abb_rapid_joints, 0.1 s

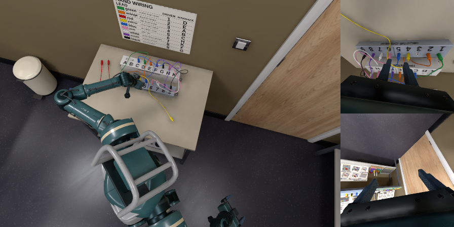R joints 81 89 -111 136 -159 49 -103, 410 -329 99, 71 0 -71, 0 100 0, 110. L joints 91 126 -98 132 67 -63 41, 266 530 148, 40 23 -88, -50 87 0, 32. Torso joints 389. Base. Camera 95 -113 1344, 19 30 -93, 89 -46 3
T_ROB_R: MoveAbsJ [81.4,88.5,-110.8,136.4,-159.3,49.4,-103.4], vmax, fine, tool0;
T_ROB_R: g_MoveTo 110.0;
T_ROB_L: MoveAbsJ [91.0,126.2,-97.8,131.6,67.1,-63.1,40.6], vmax, fine, tool0;
T_ROB_L: g_MoveTo 32.0;
Set_torso [389.5];
Set_base [0.0,0.0,0.0];

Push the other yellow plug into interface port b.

T_ROB_R: MoveAbsJ [81.4,88.6,-110.8,136.4,-159.3,49.4,-103.4], vmax, fine, tool0;
T_ROB_L: MoveAbsJ [91.3,119.1,-95.5,131.9,69.9,-73.4,52.3], vmax, fine, tool0;
